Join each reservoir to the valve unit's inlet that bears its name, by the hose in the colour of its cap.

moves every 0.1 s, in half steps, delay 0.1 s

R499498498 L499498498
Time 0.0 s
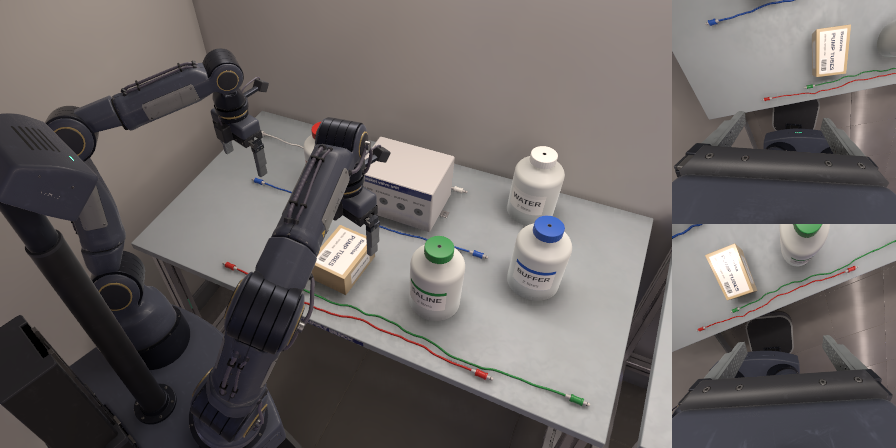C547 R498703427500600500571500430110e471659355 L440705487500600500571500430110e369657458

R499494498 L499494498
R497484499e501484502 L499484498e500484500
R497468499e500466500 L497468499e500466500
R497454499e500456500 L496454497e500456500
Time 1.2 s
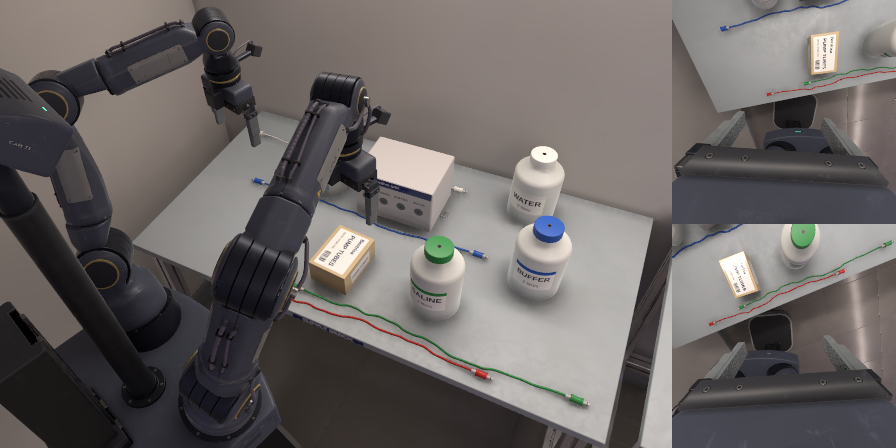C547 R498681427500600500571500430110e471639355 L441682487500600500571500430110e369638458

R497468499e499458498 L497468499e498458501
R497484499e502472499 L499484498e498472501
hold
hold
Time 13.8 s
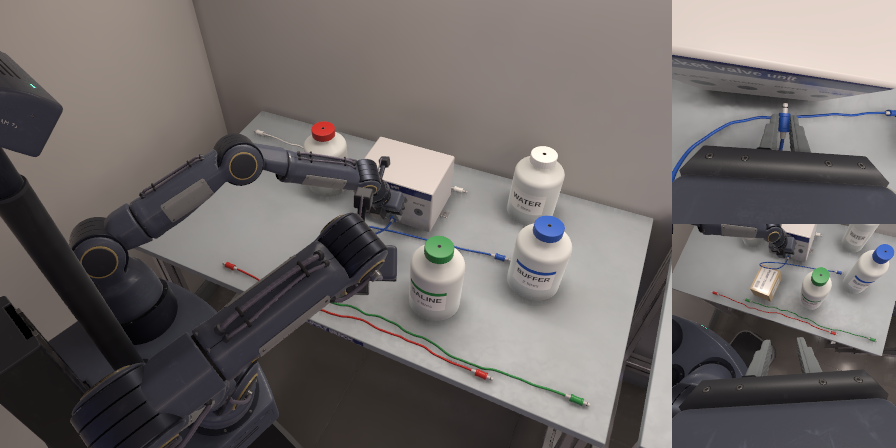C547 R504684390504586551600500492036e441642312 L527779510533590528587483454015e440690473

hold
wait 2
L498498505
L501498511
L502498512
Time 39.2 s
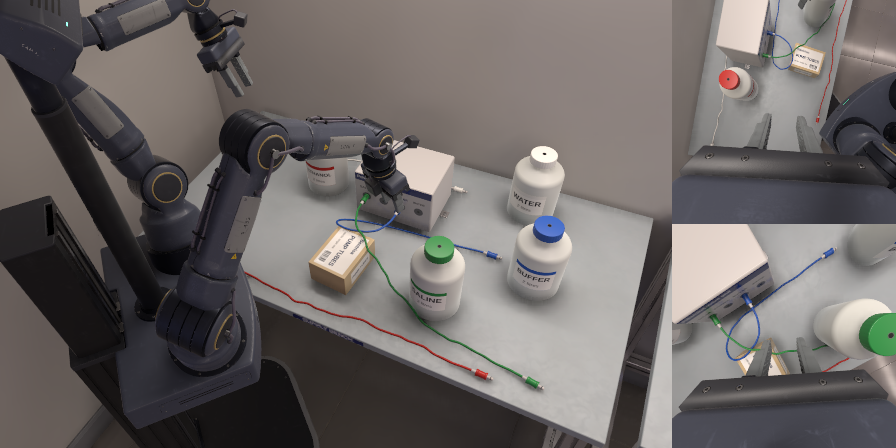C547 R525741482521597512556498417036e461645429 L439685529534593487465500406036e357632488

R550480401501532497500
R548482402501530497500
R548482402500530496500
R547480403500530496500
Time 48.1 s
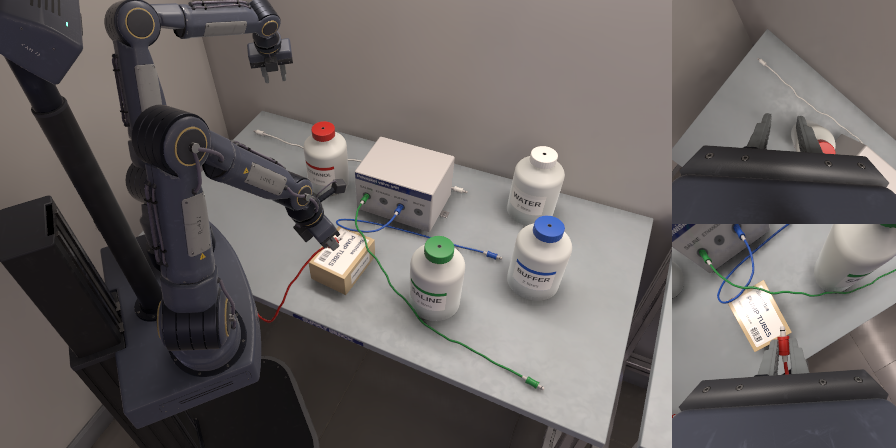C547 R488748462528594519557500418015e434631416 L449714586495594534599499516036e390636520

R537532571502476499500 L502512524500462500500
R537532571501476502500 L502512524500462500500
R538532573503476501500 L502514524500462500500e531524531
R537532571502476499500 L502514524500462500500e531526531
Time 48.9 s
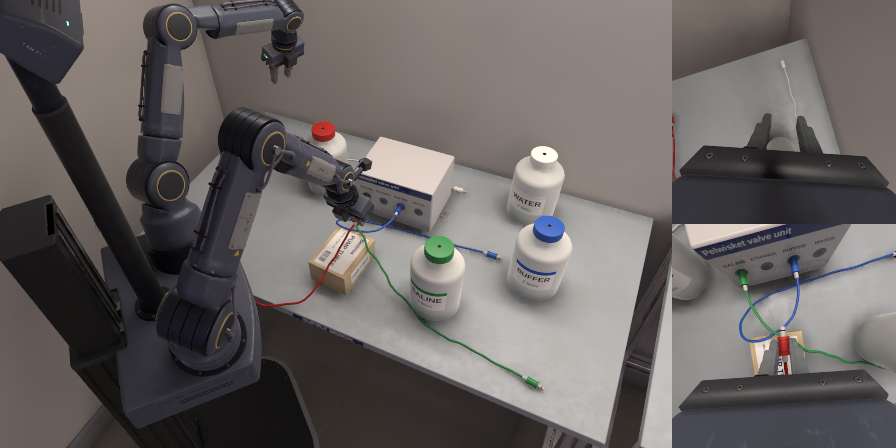C547 R503763493520594528582500443015e460647434 L450721597477594525575500566036e405645532

R536540569500482500500 L503514526500462500500
R534540566502486499500 L504516528500462500500
R529540557 L506520536502468499500
R524538546502498499500 L506524540502476499500
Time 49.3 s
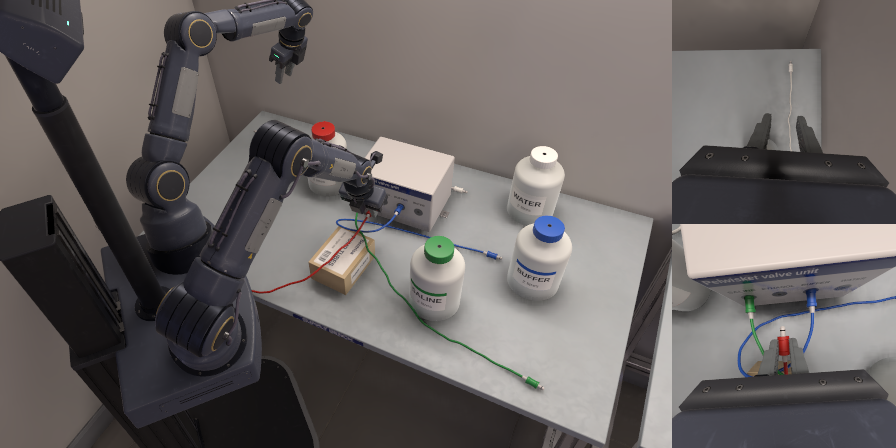C547 R511772508516594530588500453015e470661442 L451725604471594518553500584036e413652538

R519532533 L506522540500486500500
R512524521 L507518533
R506514510 L505510520
R502508503 L503504510
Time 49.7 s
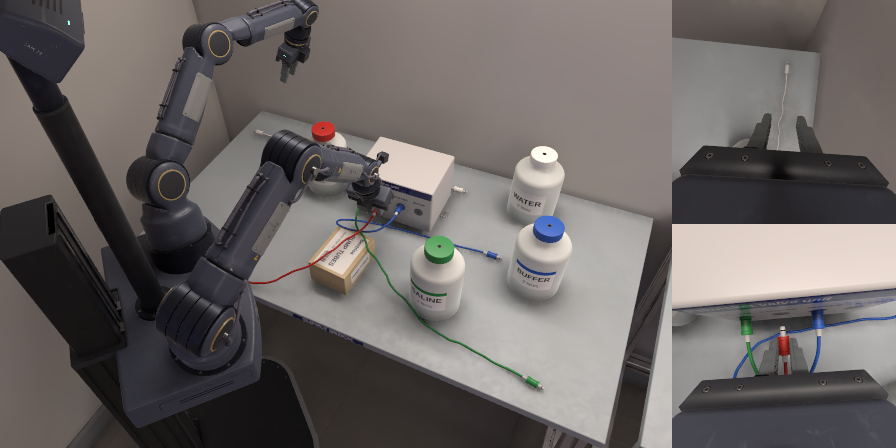C547 R514779515516594530588500453015e473671447 L453730612470594515546501589036e419662544

L501500502
R499500498
hold
L498498497
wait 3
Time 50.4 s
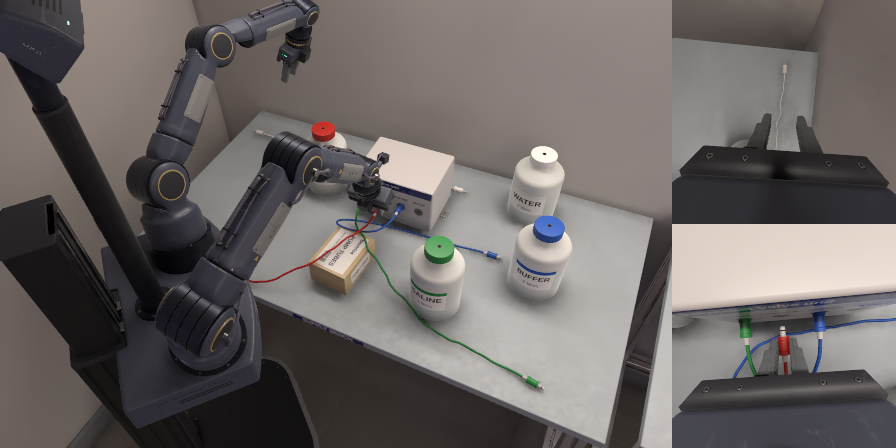C547 R515779516517594530588500453015e473672448 L453730613470594515546500589036e420664545

hold
L497496495
R500498496
hold
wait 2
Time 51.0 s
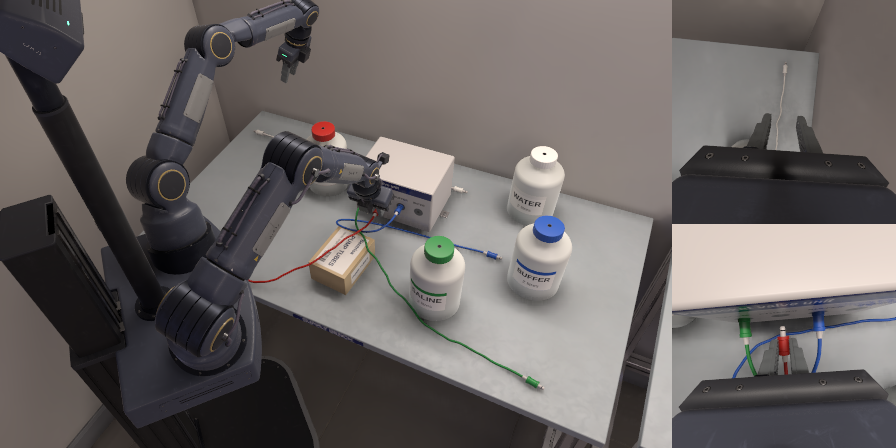C547 R515779515517594530588500453015e473672448 L453730613470594515546500589036e420664544

R502498503498498501500
R505498509
R506500510
R505500509
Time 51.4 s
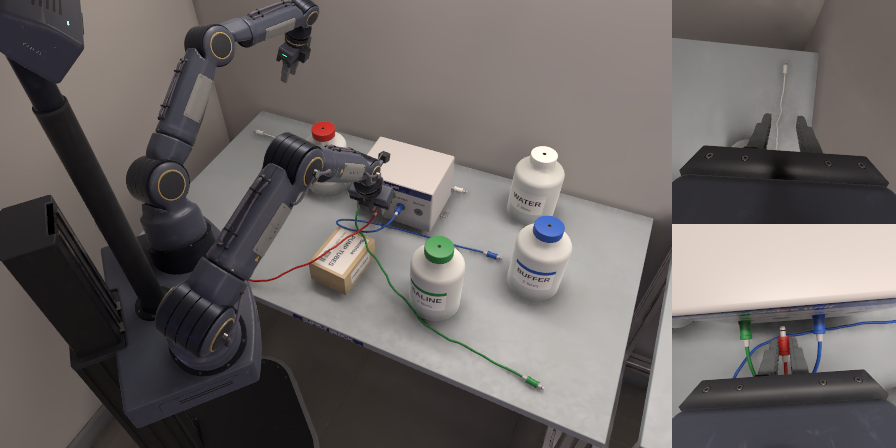C547 R515779517516594530589500454015e474673448 L453730613470594515546500589036e420664544

R504498507
R504498507
R503498505
R503498505
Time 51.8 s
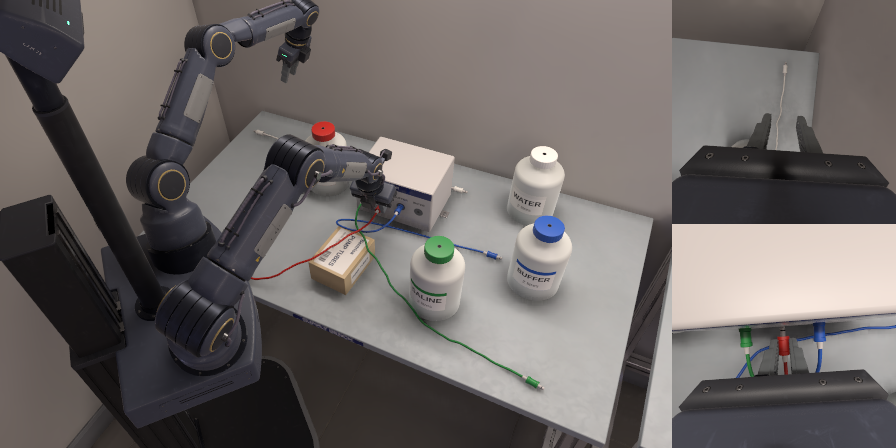C547 R517779519516594530589500454015e474675449 L453730613470594515546500589036e420664544

hold
hold
hold
R505498504
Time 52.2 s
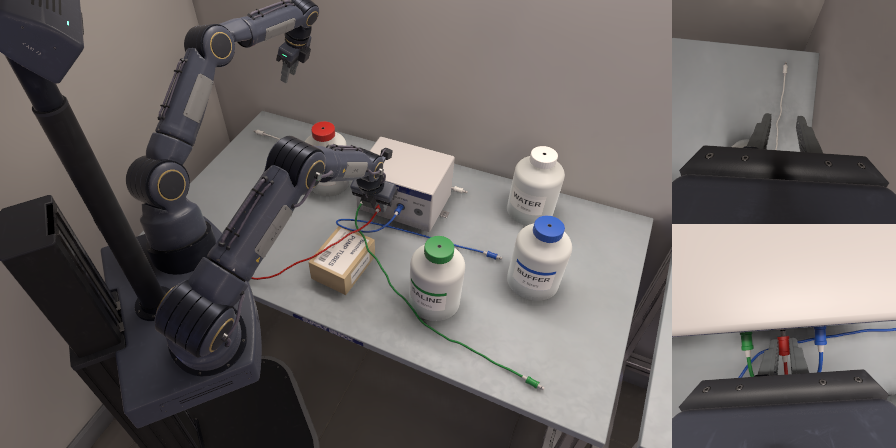C547 R517779520515594530589500454015e474676449 L453730613470594515546500589036e420664544

R508498510
R511498515
R511498515
R511498515
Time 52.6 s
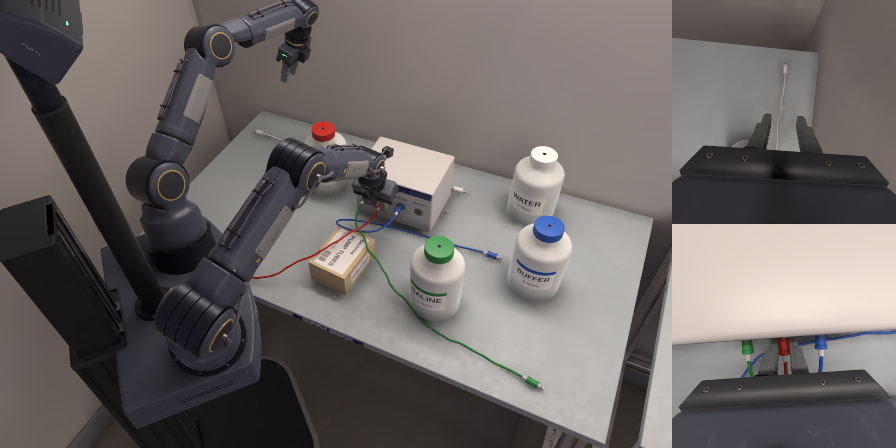C547 R518779521515595529589500454015e474678450 L453730613470594515546500589036e420664544

hold
R508498510
R506498506
R504498503
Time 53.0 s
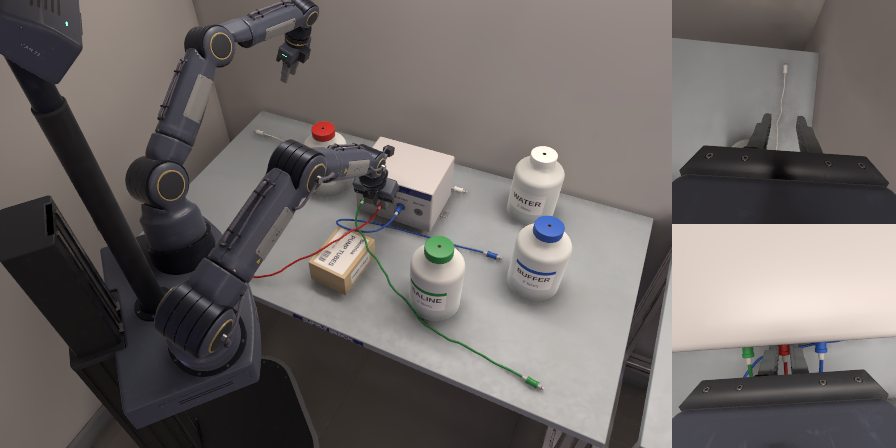C547 R518779522515595529589500454015e474679451 L453730613470594515546500589036e420664545

R501498497
R500498496
R499498494
R499498494
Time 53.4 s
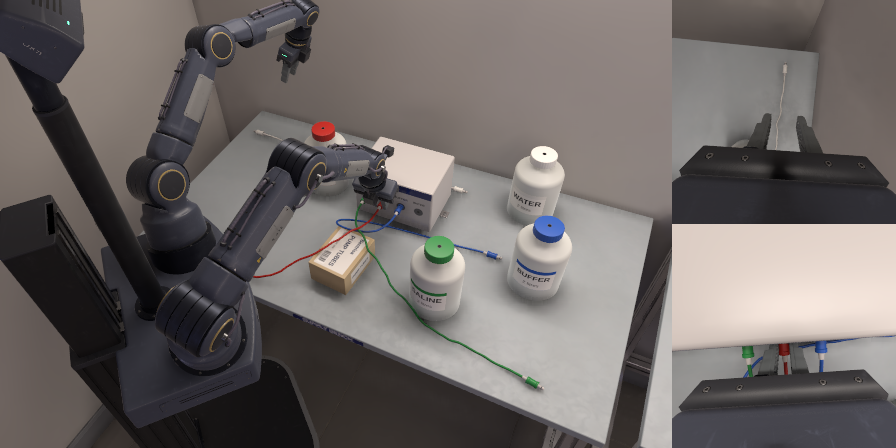C547 R518779522516594530589500454015e474678450 L453730613470594515546500589036e420664545

hold
hold
R499498494500500500521
hold
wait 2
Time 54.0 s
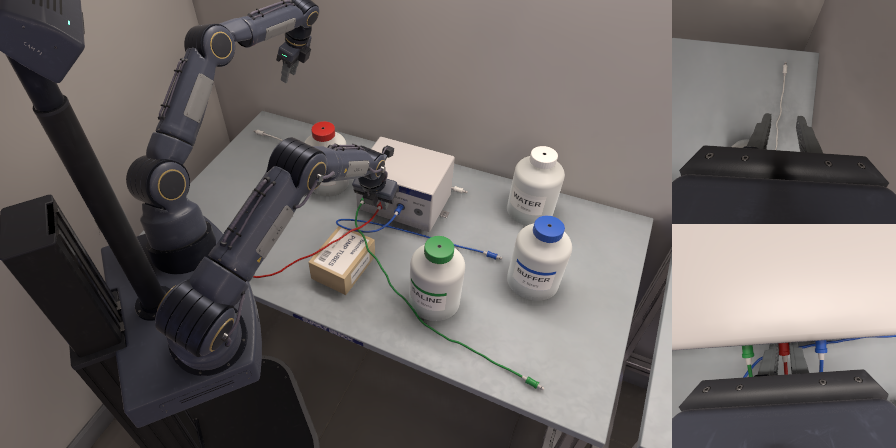C547 R518779522516594530589500454020e474678450 L453730613470594515546500589036e420664544

hold
hold
R496492493 L495506498
R493480488 L486518503
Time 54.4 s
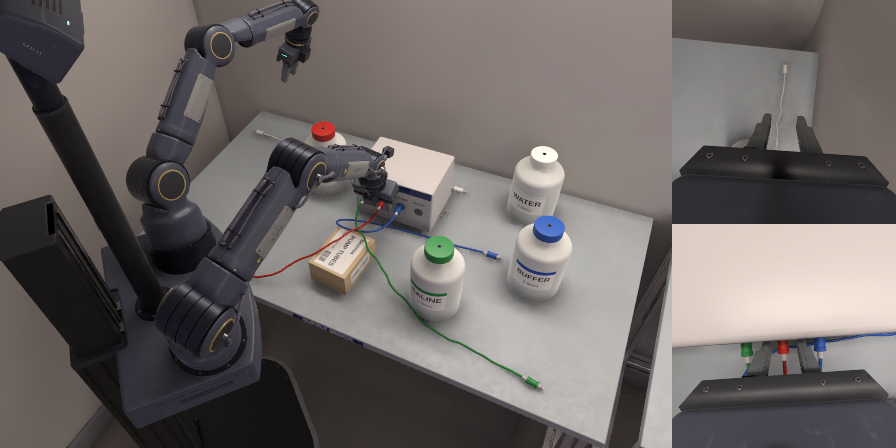C547 R518779521516594530589500454036e474678450 L453730613470594515546500589036e420664544

R490462478 L474534507
R488448470 L466550512
R488436463 L457564517
R490428457 L452574520
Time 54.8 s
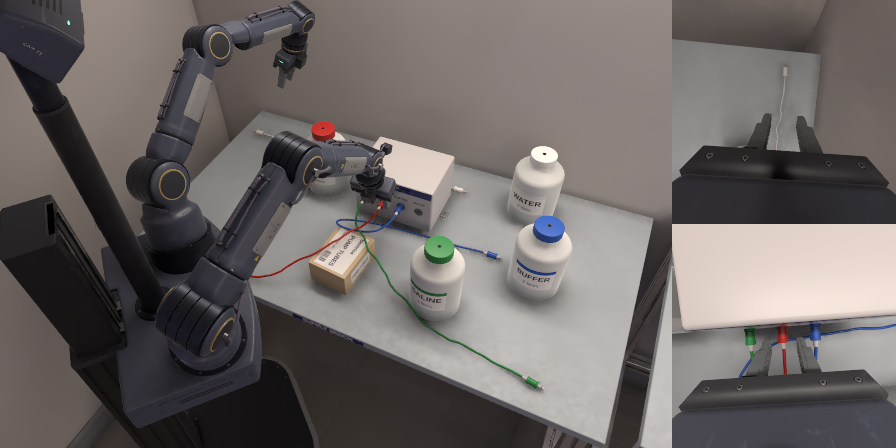C547 R516773518516594530589500454036e473670447 L449737615470594515546500589036e418665546

R490422453 L448580522500498500500e481532527
R490422453 L448580522e482538529
R491424455 L451578523502498499500e485538527
R493424454 L451578523
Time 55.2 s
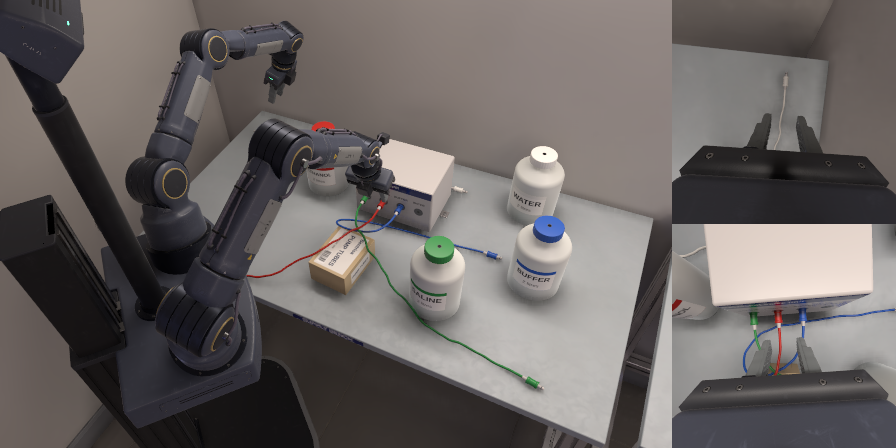C547 R514757509516594530589500454036e470656437 L438754620469594515545501589036e414670551

R493422454 L448580522
R492420452 L448582522
R493426456 L452576520500498500500
R494436460 L456564520
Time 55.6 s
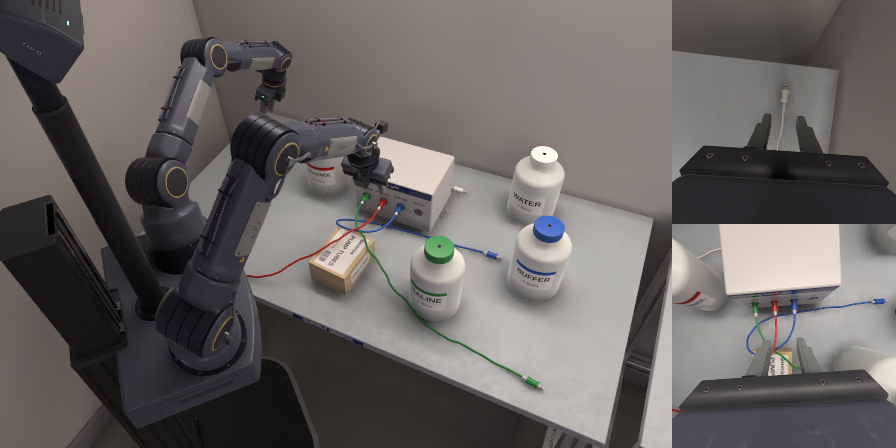C547 R513741499516594530589500454036e466645425 L428772625470594515545500589036e411679556

R496448468 L465552515
R495460475 L474538510
R497474483 L485524506
R499486489 L492512502
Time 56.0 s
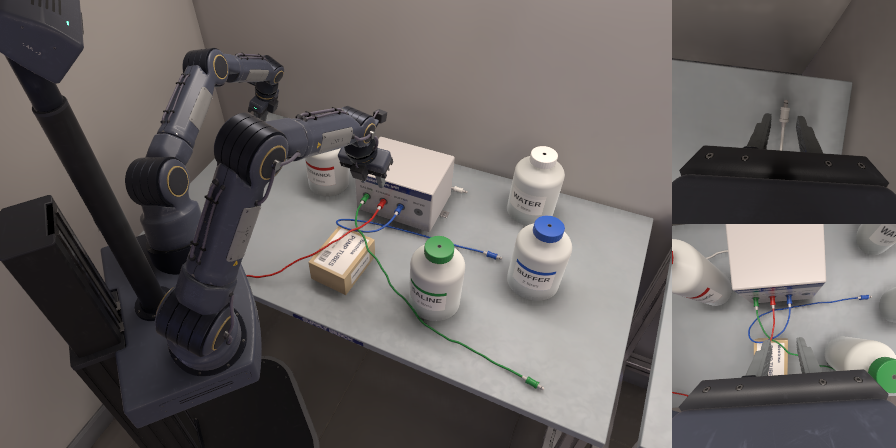C547 R512729493516594530589500454036e462639417 L420784629469594514544501590036e409688560

R499492494 L496504500
hold
hold
hold
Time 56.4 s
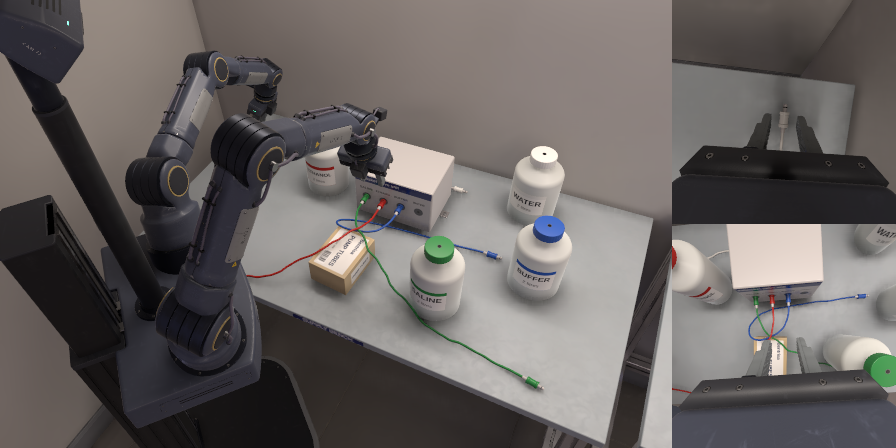C547 R512727492516594530589500454036e462638416 L419786630469594515544501590036e409689560

L498506497
L500516496500502500500
L501528497
L501532497502502499500
